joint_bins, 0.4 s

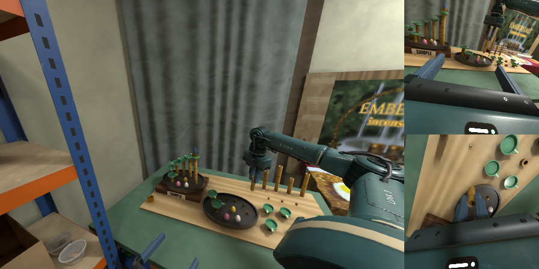R joints 76 90 -71 91 -90 96 -78, 367 -558 150, 0 -1 -100, -98 19 0, 17. L joints 29 22 -74 112 154 8 59, 344 -157 111, 34 -94 7, -94 -34 0, 110. Torso joints 352. Base. Head -38 18. Camera 103 -57 525, 75 -58 -31, -61 -79 0

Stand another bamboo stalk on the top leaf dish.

148 84 113 126 122 134 185 33 125 127 130 126 132 125 122 255 131 128 128 128 128 128
